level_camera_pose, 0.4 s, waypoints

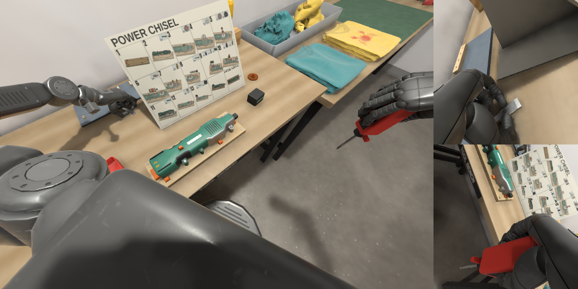R 369 286 215, 3 98 21, -96 -3 27, 34, tips 5 20 124, 23 66 126, 5 72 127, -13 60 122, -28 61 108. L -378 467 421, 4 100 6, -57 7 -82, 4, tips 17 -33 106, 18 -60 108, 7 -44 64, -10 -42 58, -22 -41 52. Base. Head 26 57. Camera 466, -3 88 48, 100 3 0
R592571304503598521404497527034t500500500i500500500m500500500r500500500l500500500 L405617355504600506443507418004t500500500i500500500m500500500r500500500l500500500 B500500500 E500500

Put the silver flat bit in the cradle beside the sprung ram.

R592571304503598521404497527019t508541486i497478492m500485496r501495498 L406617353505600505432507427001t500498499i500502499m500500503r500500501l500500502 E499500
